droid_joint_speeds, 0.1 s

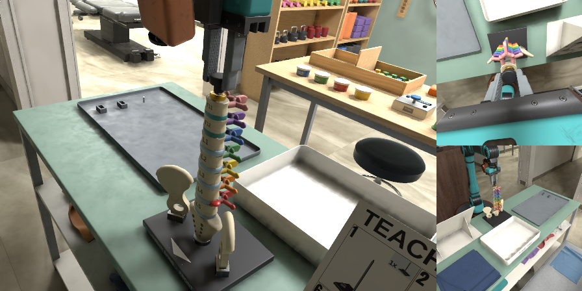R joints 10 -2 85 0 96 165, 623 -102 1113, -1 0 -100, 9 -100 0, 30. Camera 337 -446 1268, 56 65 -52, 79 -60 10

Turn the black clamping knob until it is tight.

[-0.01, 0.01, -0.01, -0.05, 0.05, 0.06, 0.60]
